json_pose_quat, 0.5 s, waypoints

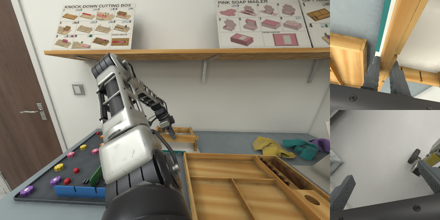R 272 -289 252, -32 -34 -88, -73 68 0, 110. L 201 627 112, 44 -12 -89, 26 97 0, 17. Base. Head 80 18. Camera 56 92 446, 17 94 -31, 98 -17 0
{"right": {"position": [0.272, -0.289, 0.252], "rotation": [0.222, 0.386, -0.890, 0.094], "gripper": 0.110}, "left": {"position": [0.201, 0.627, 0.112], "rotation": [0.230, 0.125, 0.965, -0.030], "gripper": 0.017}, "base": [0.000, 0.000, 0.000], "head": [1.395, 0.312]}

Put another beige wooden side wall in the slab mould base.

{"left": {"position": [0.203, 0.626, 0.096], "rotation": [0.230, 0.124, 0.965, -0.030], "gripper": 0.011}, "head": [1.394, 0.312]}
